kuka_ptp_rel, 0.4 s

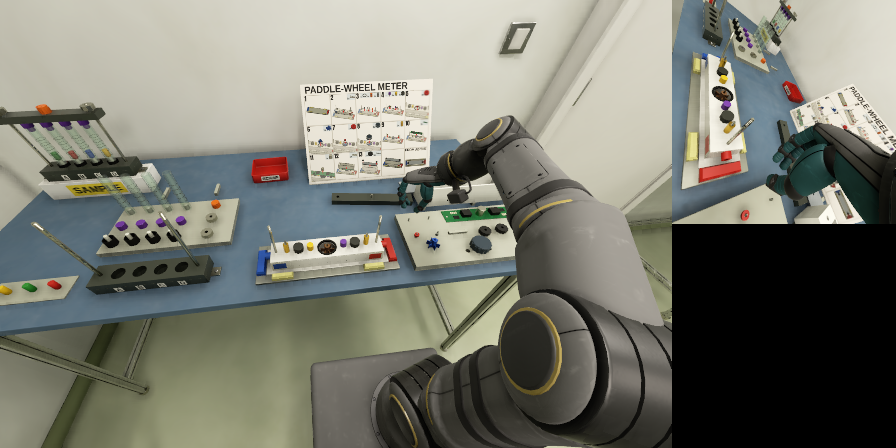R joints -17 -11 -39 106 27 66 -68, 408 -69 147, 0 -1 -100, 79 62 0, 15, tips 13 26 104, 20 53 106, 6 53 105. Torso joints 408. Base. Head -7 47. Camera 18 149 530, 68 -8 -73, -12 -99 0

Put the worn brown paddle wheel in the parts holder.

PTP_REL {A1 -6.21, A2 -4.76, A3 9.59, A4 2.23, A5 -4.44, A6 -2.93, A7 12.02}
GRIP(14.8)
